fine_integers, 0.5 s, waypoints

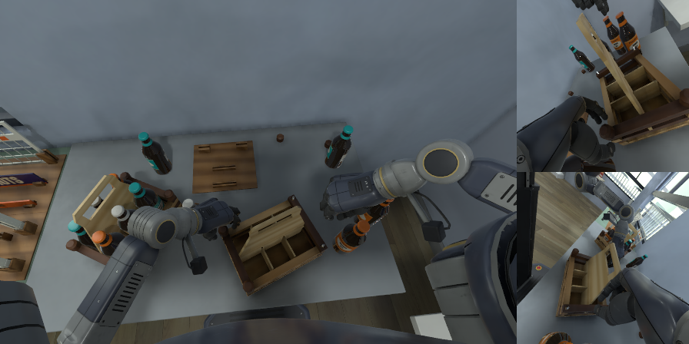R 273 -198 238, -1 1 -100, 10 99 1, 0, tips 15 36 125, 16 57 125, 6 44 74, -9 40 67, -21 39 59. L 307 66 112, 0 0 -100, -53 85 0, 42, tips 15 -18 125, 24 -76 126, 6 -76 125, -10 -40 66, -22 -39 59. Base. Head -6 60. Camera 97 -8 774, 49 -5 -87, -10 -99 0
27295,-19810,23811,-1621,-31308,-164,0,1494,3592,12494,1591,5733,12516,641,4366,7445,-947,4016,6653,-2115,3903,5938,30746,6580,11174,8594,-30195,45,4244,1500,-1821,12451,2392,-7567,12586,618,-7563,12523,-977,-4044,6622,-2165,-3893,5904,0,0,0,-1003,10496

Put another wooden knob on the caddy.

43123,-20982,22803,-9197,-30149,-889,0,1483,3615,12489,1573,5764,12519,639,4357,7445,-950,4021,6656,-2104,3905,5921,30782,6571,11140,8594,-30197,48,4254,1499,-1830,12451,2395,-7580,12587,619,-7568,12519,-977,-4044,6627,-2137,-3899,5860,9,3,0,-1016,10489
